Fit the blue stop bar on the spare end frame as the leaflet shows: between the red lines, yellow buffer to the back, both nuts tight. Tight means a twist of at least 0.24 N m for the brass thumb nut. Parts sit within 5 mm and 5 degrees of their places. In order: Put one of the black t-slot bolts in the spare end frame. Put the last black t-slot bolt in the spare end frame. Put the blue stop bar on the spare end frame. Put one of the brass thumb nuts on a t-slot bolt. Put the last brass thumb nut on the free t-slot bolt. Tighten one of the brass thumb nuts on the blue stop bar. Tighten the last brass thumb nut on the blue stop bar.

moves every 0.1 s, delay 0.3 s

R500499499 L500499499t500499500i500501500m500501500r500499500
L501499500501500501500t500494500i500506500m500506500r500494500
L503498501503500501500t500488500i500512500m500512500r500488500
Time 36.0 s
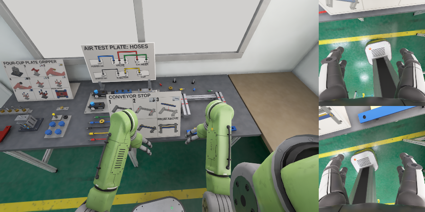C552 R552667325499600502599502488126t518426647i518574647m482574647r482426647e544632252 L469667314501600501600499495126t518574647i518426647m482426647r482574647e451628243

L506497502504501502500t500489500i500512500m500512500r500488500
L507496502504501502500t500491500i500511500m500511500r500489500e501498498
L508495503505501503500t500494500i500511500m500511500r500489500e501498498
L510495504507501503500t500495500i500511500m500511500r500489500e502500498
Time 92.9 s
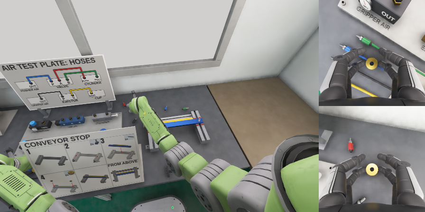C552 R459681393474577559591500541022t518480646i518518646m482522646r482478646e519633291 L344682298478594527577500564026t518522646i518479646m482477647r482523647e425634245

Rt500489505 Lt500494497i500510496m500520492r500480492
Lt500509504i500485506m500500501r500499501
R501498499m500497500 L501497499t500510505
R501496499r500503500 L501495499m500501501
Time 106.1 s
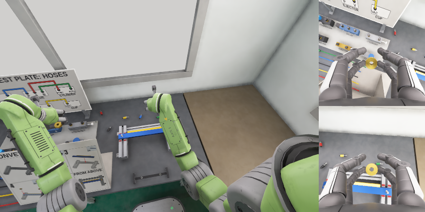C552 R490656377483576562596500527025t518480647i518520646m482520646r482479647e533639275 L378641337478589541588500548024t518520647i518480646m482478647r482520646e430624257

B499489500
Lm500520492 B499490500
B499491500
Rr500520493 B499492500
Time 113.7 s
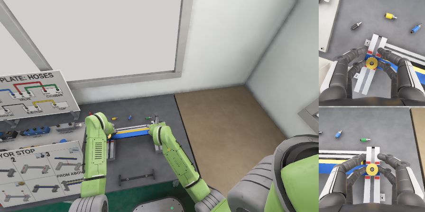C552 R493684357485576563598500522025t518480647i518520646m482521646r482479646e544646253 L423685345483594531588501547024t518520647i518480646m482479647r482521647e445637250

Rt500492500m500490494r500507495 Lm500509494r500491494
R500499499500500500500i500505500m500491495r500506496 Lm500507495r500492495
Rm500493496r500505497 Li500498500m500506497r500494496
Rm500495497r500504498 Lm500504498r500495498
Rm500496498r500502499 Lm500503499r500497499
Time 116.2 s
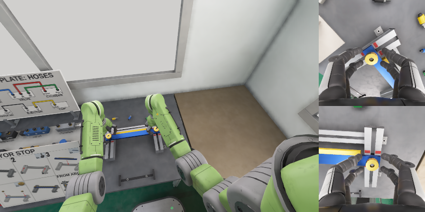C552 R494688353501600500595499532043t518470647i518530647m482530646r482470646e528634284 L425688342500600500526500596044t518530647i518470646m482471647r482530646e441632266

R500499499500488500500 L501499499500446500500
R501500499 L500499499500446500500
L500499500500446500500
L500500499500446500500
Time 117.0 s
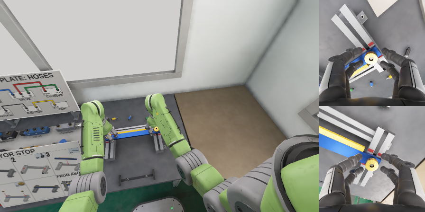C552 R494688353500600500581500559043t518470647i518530647m482530646r482470646e528633285 L424688342500600500404500530044t518530647i518470646m482470647r482530646e441635267

L500499499500446500500
L500499499500446500500
L500499499500446500500
L501499499500447500500
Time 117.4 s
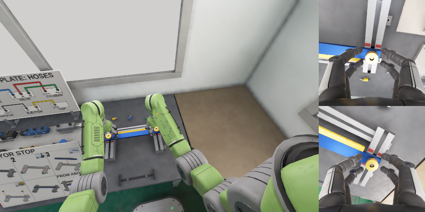C552 R494688353500600500581500559043t518470647i518530647m482530646r482470646e528633285 L425688342500600500407500464044t518530647i518470646m482470647r482530646e441636267

L501500499500447500500
L501499499500446500500
L500499499500446500500
L500499499500450500500
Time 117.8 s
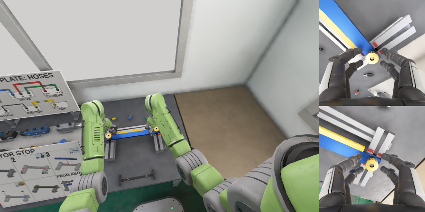C552 R494688353500600500581500559043t518470647i518530647m482530646r482470646e528633285 L425688342500600500458500409044t518530647i518470646m482470647r482530646e441638267

L500499499501457500500
L501499499501470500500
L501500498500486500500
hold
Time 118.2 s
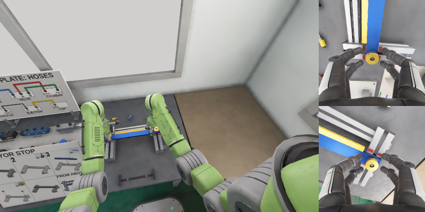C552 R494688353500600500581500559043t518470647i518530647m482530646r482470646e528633285 L424688342500600500529500404044t518530647i518470646m482470647r482530646e440639267

hold
hold
hold
R501499499500501500500t500506500i500494500m500495500r500505500 L500499499500501500500t500495500i500505500m500506500r500495500
R501499499500503500500t500511500i500489500m500489500r500511500 L500499499500502500500t500489500i500511500m500511500r500490500
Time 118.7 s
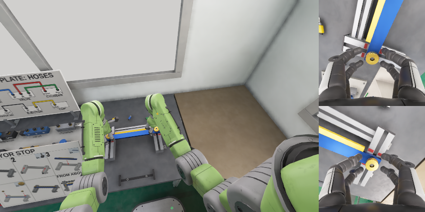C552 R494688353500600500581500559043t518470647i518530647m482530646r482470646e528633285 L425688342500600500547500412044t518530647i518470646m482470647r482530646e441639267

R501499499500503500500t500512500i500488500m500488500r500512500 L501500499500503500500t500488500i500512500m500512500r500489500
R501499498500503500500t500512500i500488500m500488500r500512500 L501500499500503500500t500488500i500512500m500512500r500489500
R501499499500503500500t500505500i500495500m500495500r500507500 L501500499500503500500t500495500i500507500m500505500r500490500
R500499499501503500500t500505500i500495500m500495500r500505500 L501499499501503500500t500495500i500505500m500506500r500496500
R500499499501502500500t500504498i500494498m500495498r500505498 L501499499501503500500t500497500i500504500r500496500
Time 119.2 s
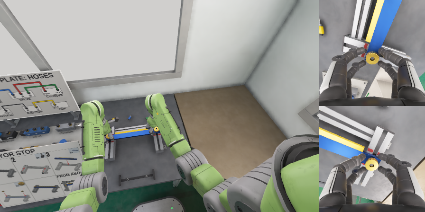C552 R494688353500600500582500557025t518480647i518521647m482521647r482479647e528633285 L425688342500600500545500411026t518520647i518479647m482479647r482522646e441639267

R501499499500503500500t500513495i500482493m500483493r500517493 L500499499500503500500t500495498i500507497m500508497r500494497
R501499499500506500500t500515492i500478489m500478489r500521489 L500499500500505500500t500490495i500516493m500516492r500485493
R500499499500510500500t500514494i500481491m500481491r500519491 L500499500500510500500i500514494m500515493r500486494
R500499499500520500500t500512495i500484493m500484493r500516493 L501499499500520500500t500491496i500513495m500514494r500487495
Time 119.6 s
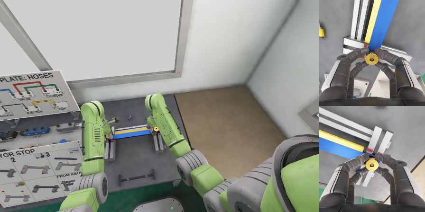C552 R494688353501600501584499553010t518487647i518514647m482514646r482486646e528634284 L425688341500600500541500409011t518513647i518486647m482486647r482515646e441639267

R501498499500532500500t499510496i500485494m500485494r500514494 L501499498500530500500t500489495i500516492m500517492r500484493
R501498499500544500500t499509496i500486494m500486494 L501498499500541500500t499488495i500517492m500517492r500482493
R500499499500552500500t499508496i500487494m500487495r500513495 L500498499500549500500r500483492
R500499499500556500500i500488494m500488495r500512495 L501498499500553500500t499488494i500518491m500518491r500482491
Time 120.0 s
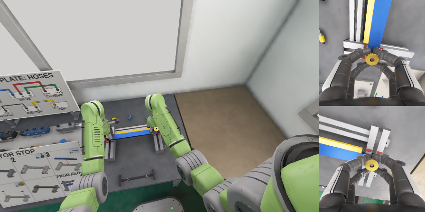C552 R494688353501600500594499534001t519492645i518509645m482510645r482490645e528634284 L425688341500600500521500402004t519510645i518490645m482491645r482511645e441639267

R501499499501557500500t499507497i500489495m500489495r500511496 L501499499500553500500r500482491
R501499499501557500500t499506497i500491496m500490496r500509496 L501498499500553500500t499489495i500517492m500517492r500484492
R500499499500557500500t499505498i500492497m500492497r500508497 L500498499500554500500t499490496i500515493m500515493r500485493
R500499499500557500500i500493497m500493497r500507497 L500498499500554500500t499491496m500514493r500486494
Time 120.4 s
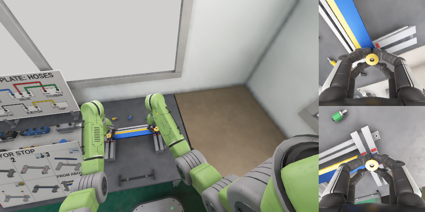C552 R494688353501600500592499462002t519491645i518509645m482510645r482490645e528635285 L425688341500600499454500411002t519509645i518491645m482492645r482510645e441638267

R501499499500557500500t499505498i500494497 L500498499500554500500t499492496i500513494m500513494r500487494
R501499499500557500500m500493497r500506497 L500498499501553500500t499493497i500512495m500512495r500488495
R500499499500557500500t500504499i500494498m500494498r500506498 L500498499501553500500i500511495m500511495r500489495
R500499499500557500500t500505498 L500499499500554500500t499494497m500510495r500490496
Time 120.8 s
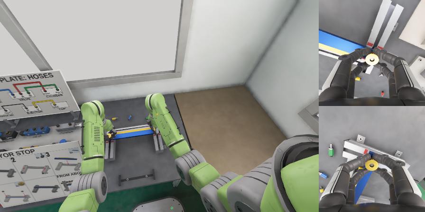C552 R494688353500600500536500407003t519490646i518510645m482511645r482489645e528637285 L425688341500600499405500468003t519509645i518491645m482491645r482510645e441636267

R500498499500558500500m500493498 L501499499500554500500i500510496
R501499499500557500500 L501498499500554500500t499495498i500509496m500509496r500491497
R500499499500557500500t499503499i500495498m500495498r500505498 L500498499500553500500r500491496
R500499499500557500500t499502499i500497499m500496498r500503499 L500499499501553500500i500510496
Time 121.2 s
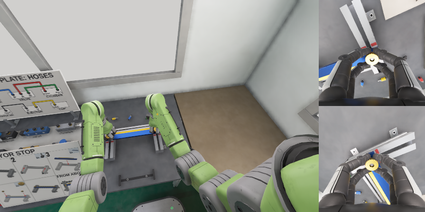C552 R494688353500600499457500410004t519490646i518510646m482511646r482489646e528638285 L425688342500600499409500542004t519510645i518490645m482491645r482510645e441635267

R500499499500557500500i501498499m501497499r501502499 L500499499501554500500t499494497
R501499499500557500500t499502499i501499499m501498499 L501498499500554500500
R501499499500557500500 L501498499500554500500
R501499499500558500500t500503499i501497499m501496499r501504499 L501498499500554500500
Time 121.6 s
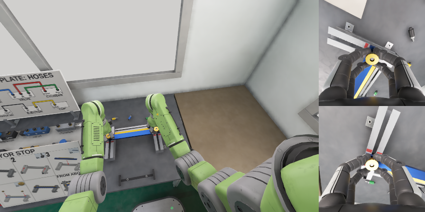C552 R494688353500600500408500460004t519490646i518510646m482511646r482489646e528639285 L425688342500600500454500589004t519510646i518490645m482491645r482511645e441634266

R500499499500558500500t500504498i501494498m501493497r501505498 L500498499501554500500
R500498499500557500500t500505498i501493498m501492497r501506498 L501498499501553500500t499493497i500511495m500510495r500490495
R501498499501557500500 L501498499500553500500
R501498499501557500500i501494498r501506498 L501498499500554500500
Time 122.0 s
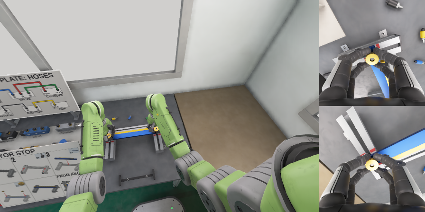C552 R494688353500600500408500539005t519490646i518511646m482512646r482489646e528639285 L425688341500600500529500596004t519510645i518490645m482491645r482511645e441632266

R500499499500556500500i501495498m501494498r501506498 L501498499500554500500m500511495r500489496
R500499499500549501500t499504499i501496498m501495498r501505498 L501498499501553500500
R501499499500540500500i501496499 L501498499500552500500
R501498499500523500500t499503499i501497499m501496499r501504499 L501498499500546500500r500489495
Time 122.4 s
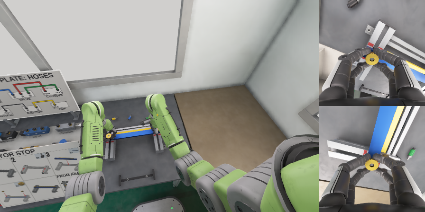C552 R494688353500600500474500597004t519490646i518510646m482511646r482489646e528640285 L425688341500600500591500541004t519510645i518490645m482491645r482510645e441630266

R501498499501509500500t499502499i501498499m501497499r501502499 L501498499500538500500
R501499499i501499499m501498499r501501499 L501498499500522500500
Rt500501499i501499499m501498499 Lt499494497i500510495m500510495r500490495
Ri501500500m501499500r501500500 L501498499500501500500
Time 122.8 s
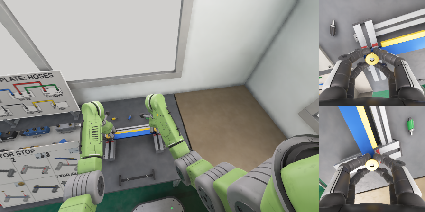C552 R494688353500600500520500598005t519490646i518511646m482511646r482489646e528640285 L425688341500600500598500479004t519510645i518490645m482491645r482510645e441628266

Rt500502499i501497499m501496498r501502499
Rt499505498i501493498m501492497r501507498 Lt499493497i500511495m500512495r500489495
Rt499507498i501491497m501490496r501508497 Lt499492496i500513494m500513494r500487494
R501498498i501492497m501491497r501508497 Lt499491496i500514494m500514494
Rt500505498i501493497m501492497r501507498 L501497499
Rt500504498i501496498m501495498r501505498
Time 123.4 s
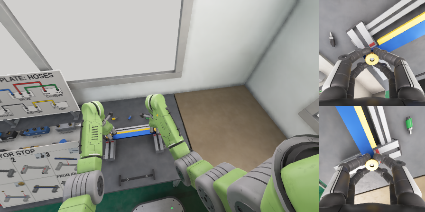C552 R494688353500600501521499598005t519490646i518511646m482512646r482489646e528640285 L425688341500600500592500461004t519510645i518490645m482491645r482510645e441628266

Rt499502499i501497499m501496499r501503499
Ri501499499m501497499r501501499
Rt499501500i501499500m501498500r501501500 Lt499493497i500512495m500512494r500488495
Rt500501500m500499500r500501500 Lt499494497i500510495m500510495r500490496
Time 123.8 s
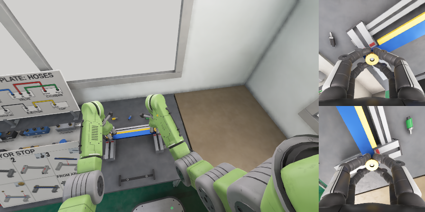C552 R494688353500600501521499598006t519490647i518511646m482512646r482488646e528640285 L425688341500600500592500461003t519510645i518490645m482491645r482510645e441628266

R501499499500499500500i500499500r500501500 L501497499500499500500t499501499i500502498m500501498r500498498
R501499499500496500500t500500499i500501500m500500499r500500499 L501497499500496500500t499509501i500492501m500491501r500508501
R501499499500493500500t500498500m500501500r500499500 L501497499500494500500t500511501i500489501m500488501r500511501
R501499499500487500500t500497500i500502500m500503500r500498500 L501498499501486500500t500511502i500488502m500488502r500511502
R501499499500476500500t500497500i500503500m500503500r500497500 L501500498500476500500t500505501i500493501m500493501
R501499499500464500500t500490500i500510500m500510500r500490500 L500500498500464500500i500498500m500498500r500502500
R501499499500454500500i500510499m500511500 L500499499500454500500t500499500
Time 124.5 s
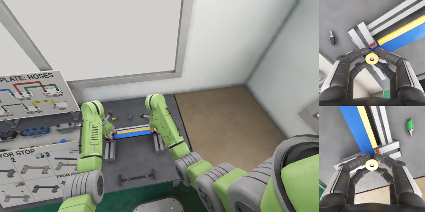C552 R494688353500600501516499599007t519489646i518512647m482512646r482488646e528640285 L425688342500600500594500465017t518517646i518484646m482484646r482516646e441628266

R501499499500448500500i500507499m500507500r500494500 L500500499500448500500i500501500r500499500
R500499499500446500500i500502500m500501500 L501499499500446500500
R500500499500446500500 L501499499500446500500
R500499499500446500500 L501499499500446500500
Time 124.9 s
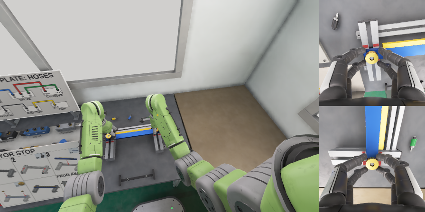C552 R494688353500600501470499595023t519480646i518520646m482520646r482480646e528640285 L425688342500600500599500512028t518522647i518478646m482478647r482522646e441629266

R501499499500446500500 L500499499500446500500
R501499499500446500500 L500499499500445500500
R500499500500446500500 L500500499500445500500
R500500499500445500500 L501499499500446500500
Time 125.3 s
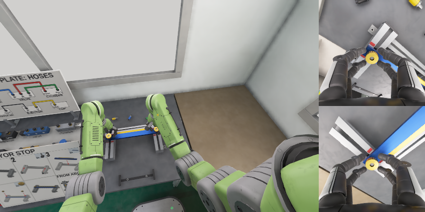C552 R494688353499600500412499547028t519478646i518522646m482522646r482478646e528639285 L425688342500600500563500578027t519521647i518479646m482478646r482521647e441631266

R500499499500445500500 L501499499500446500500
R501500498500446500500 L501499499500446500500
R501499499500446500500 L500499499500446500500
R501499499500446500500 L500499499499446500500
